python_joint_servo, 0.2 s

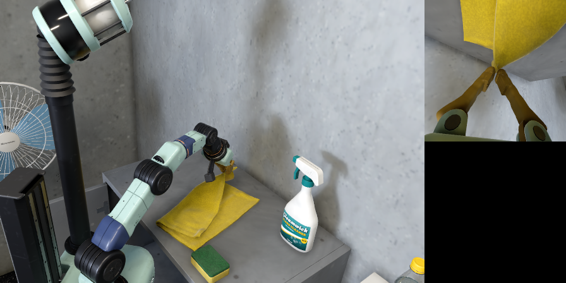R joints -62 44 44 2 55 -4, 292 450 124, 25 54 -80, -91 42 0, 3. Torso joints 672. Camera 364 -579 797, -10 87 -49, 99 15 5
arm.servo_j([-1.078, 0.770, 0.769, 0.040, 0.966, -0.072])
arm.gripper.move(0.003)
torso.move(0.672)

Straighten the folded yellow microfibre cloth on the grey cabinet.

arm.servo_j([-1.013, 0.799, 0.806, 0.050, 0.870, -0.083])
arm.gripper.move(0.005)
